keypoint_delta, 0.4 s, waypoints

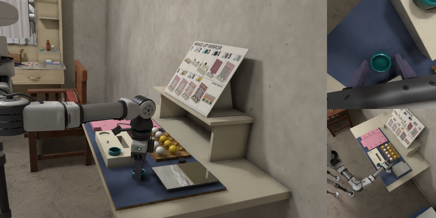R -48 469 829, 0 100 -1, 3 1 100, 59. Base. Camera 501, 2 28 96, 100 -7 0

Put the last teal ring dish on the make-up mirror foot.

R500498500500500519499500481 B500500500
